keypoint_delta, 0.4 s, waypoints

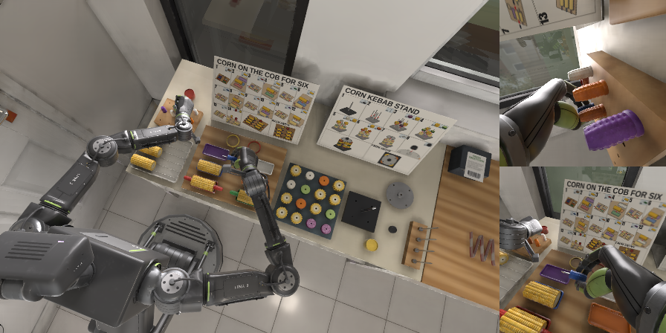R -64 1009 308, -50 85 18, 31 -2 95, 12, tips 14 33 124, 24 60 126, 6 59 125, -10 43 56, -22 42 51. L -332 1106 594, -69 52 50, -58 1 -82, 11, tips 14 -35 124, 24 -62 126, 6 -60 125, -10 -40 64, -21 -39 57. Base. Camera 1159, 0 96 26, 100 0 0

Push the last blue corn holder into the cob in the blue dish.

R493523478503500511495501489t502508498i499495498m500498499r500499500l501499501 L499479499507500510494500492t501489497i499508498m500505498r500500496l501499497 B500500500
